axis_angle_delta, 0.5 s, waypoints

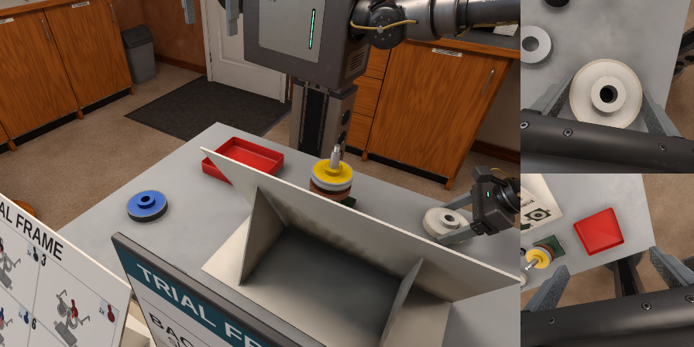R 455 43 370, 0 0 -100, 0 -100 0, 110. L 282 561 19, 15 -55 -82, -97 -26 0, 89. Camera 921 571 553, -59 -50 -63, -65 76 1

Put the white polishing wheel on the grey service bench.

right position: 0.0 -0.1 0.0
left position: 0.0 0.1 -0.3; rotation: 0.10 0.05 0.99 0.1; gripper: 11.0
